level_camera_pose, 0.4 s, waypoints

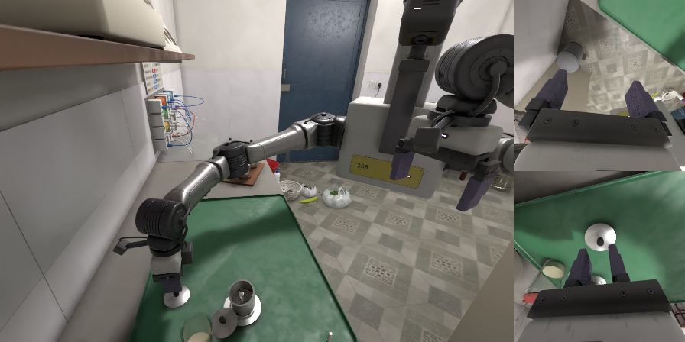R -179 461 379, 0 100 0, -16 0 99, 30. L 286 177 333, 0 100 0, -46 0 89, 94. Base. Camera 1329, 1 43 90, 100 -2 0
R455615345500600500484500599030 L571544333500600500454500589094 B500500500

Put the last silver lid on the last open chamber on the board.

R454624345
